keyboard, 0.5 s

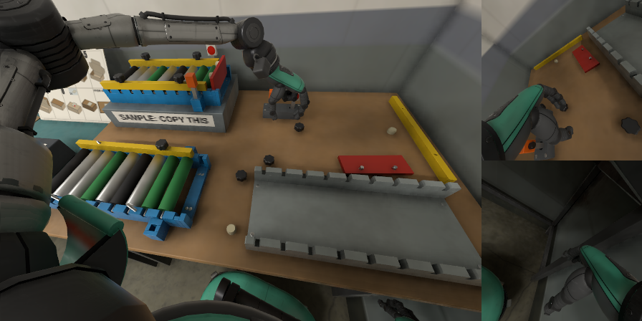R 326 643 -61, 0 100 0, 40 0 92, 96, tips 15 -12 123, 21 106 124, 4 106 125, -13 107 122, -28 104 102. L 107 309 410, 0 100 -1, -100 -1 -7, 46, tips 15 -16 124, 23 -77 125, 6 -77 125, -10 -41 66, -21 -39 60. Base. Head 24 42. Camera 1245, -5 78 63, 100 7 0

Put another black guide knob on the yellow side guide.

L> d51 f17 w23
